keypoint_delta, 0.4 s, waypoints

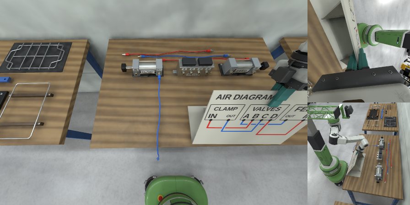R 394 342 135, 0 86 -50, 0 -50 -86, 7. Base. Head 0 69. Camera 1432, 0 93 36, 100 0 0

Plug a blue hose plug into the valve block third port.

R500501500501497493501504506 B500500500
